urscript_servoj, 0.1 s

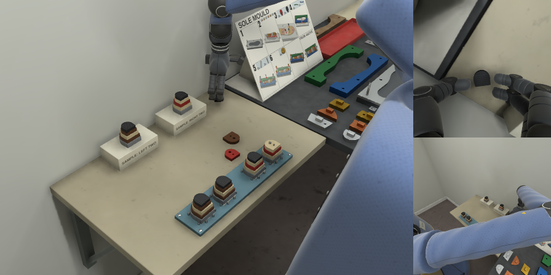R joints 109 40 -126 88 -66 15 11, 852 -366 25, -1 1 -100, -58 81 1, 41, tips 0 -33 158, 15 31 160, -15 31 160. Torso joints 631. Base. Camera -119 675 967, 55 -55 -63, -71 -71 1
servoj([1.8985, 0.6990, -2.2075, 1.5319, -1.1560, 0.2675, 0.1888])
rq_move(186)
set_thumb([0.000, -0.033, 0.158])
set_index([0.015, 0.031, 0.160])
set_middle([-0.015, 0.031, 0.160])
set_torso([0.631])
set_base([0.000, 0.000, 0.0000])

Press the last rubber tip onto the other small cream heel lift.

servoj([1.8986, 0.6991, -2.2076, 1.5349, -1.1545, 0.2627, 0.1906])
set_middle([-0.015, 0.030, 0.160])
set_base([0.000, 0.000, 0.0003])
